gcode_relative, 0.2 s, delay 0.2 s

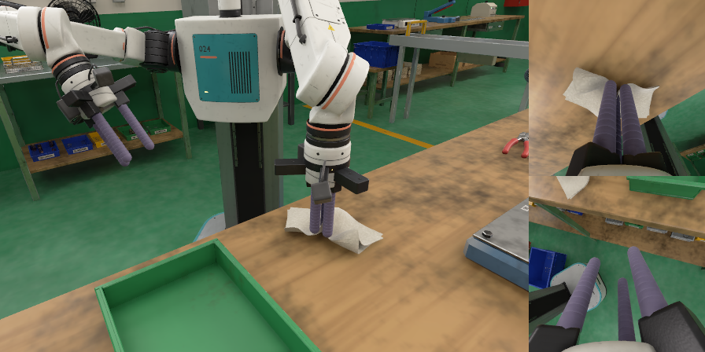R 617 -40 948, 14 55 -82, 94 18 28, 50. L 655 308 850, 0 0 -100, 19 -98 0, 9. Camera 1143 314 1198, -87 -18 -46, -19 98 -3

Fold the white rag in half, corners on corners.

T2 G91 G1 X-0.6 Y-0.4 Z7.5 A0.0 B0.0 C0.0 S6.6
